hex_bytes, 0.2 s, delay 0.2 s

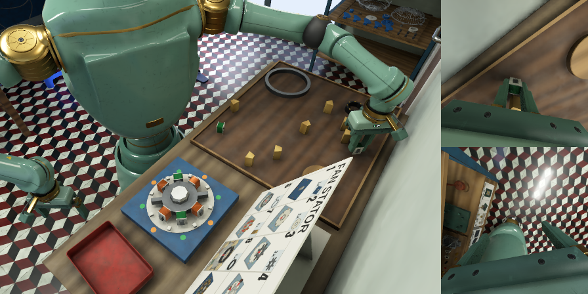R -468 827 445, 0 100 0, -100 0 2, 110. L 398 631 557, 0 100 0, -100 0 -10, 23. Base. Camera 1491, 1 75 66, 100 -1 0

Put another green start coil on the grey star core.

8008008008008008000007E88616B27FD802836E20800800800
